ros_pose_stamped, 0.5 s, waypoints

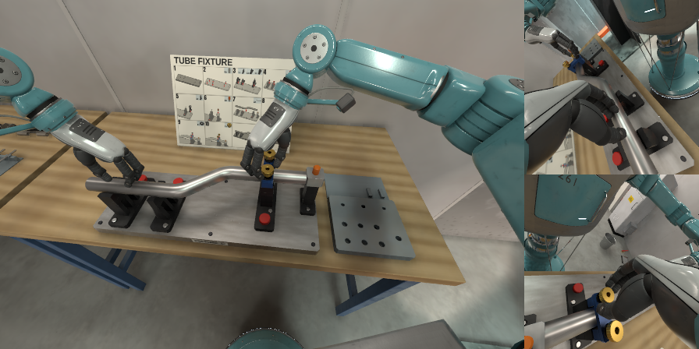R 443 -76 1030, 1 -1 -100, -46 89 -1, 33, tips 15 23 124, 21 71 126, 4 70 125. L 487 250 1009, 4 17 -99, 19 97 17, 30, tips 15 -24 125, 24 -69 125, 6 -69 125. Base. Camera 153 -14 1338, 66 -11 -74, -17 -99 0
right_pose: {position: {x: 0.4425, y: -0.0761, z: 1.0296}, orientation: {x: -0.238, y: 0.971, z: -0.004, w: 0.004}}
right_gripper: {position: 0.0326}
right_thumb: {thumb_x: 0.0154, thumb_y: 0.0229, thumb_z: 0.1242}
right_index: {index_x: 0.0212, index_y: 0.0710, index_z: 0.1258}
right_middle: {middle_x: 0.0040, middle_y: 0.0701, middle_z: 0.1253}
left_pose: {position: {x: 0.4865, y: 0.2497, z: 1.0091}, orientation: {x: 0.096, y: 0.992, z: 0.086, w: 0.009}}
left_gripper: {position: 0.0298}
left_thumb: {thumb_x: 0.0154, thumb_y: -0.0243, thumb_z: 0.1247}
left_index: {index_x: 0.0237, index_y: -0.0691, index_z: 0.1254}
left_middle: {middle_x: 0.0061, middle_y: -0.0691, middle_z: 0.1253}
base: {forward: 0.0000, left: 0.0000, turn_left: 0.000}

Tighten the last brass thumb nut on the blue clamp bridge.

right_pose: {position: {x: 0.4435, y: -0.0746, z: 1.0291}, orientation: {x: -0.697, y: 0.717, z: -0.008, w: 0.001}}
right_gripper: {position: 0.0224}
right_thumb: {thumb_x: 0.0155, thumb_y: 0.0256, thumb_z: 0.1243}
right_index: {index_x: 0.0212, index_y: 0.0636, index_z: 0.1249}
right_middle: {middle_x: 0.0041, middle_y: 0.0652, middle_z: 0.1254}
left_pose: {position: {x: 0.4877, y: 0.2507, z: 1.0046}, orientation: {x: 0.094, y: 0.992, z: 0.089, w: 0.010}}
left_gripper: {position: 0.0318}
left_thumb: {thumb_x: 0.0154, thumb_y: -0.0244, thumb_z: 0.1247}
left_index: {index_x: 0.0238, index_y: -0.0736, index_z: 0.1262}
left_middle: {middle_x: 0.0059, middle_y: -0.0692, middle_z: 0.1257}
base: {forward: 0.0000, left: 0.0001, turn_left: 0.000}
